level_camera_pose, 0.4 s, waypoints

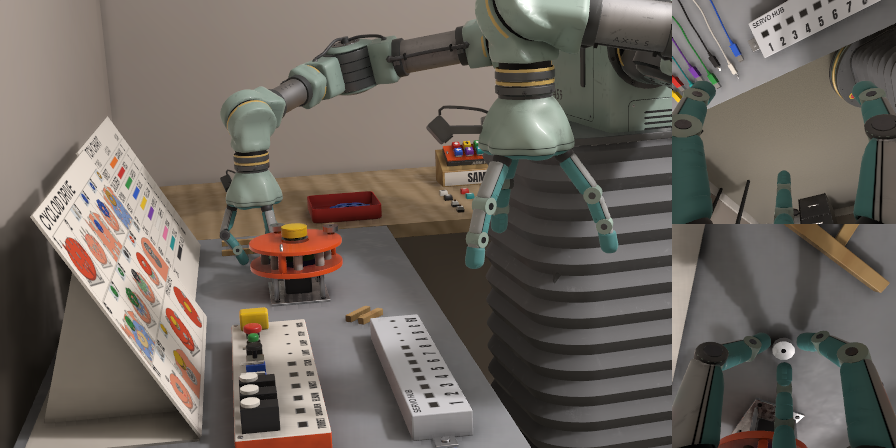R -159 473 1767, 0 100 0, 100 0 10, 32, tips 0 -25 147, 21 12 146, -21 12 146. L 183 285 1078, 0 100 0, -21 0 98, 142, tips 0 82 147, 71 -41 147, -71 -41 147. Base. Camera 494, -1 23 97, 100 6 0
R460618692500600500600500510032t500500500i500500500m500500500 L546571519500600500479500598142t500500500i500500500m500500500 B500500500

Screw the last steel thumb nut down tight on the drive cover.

R460620692500600500600500510033
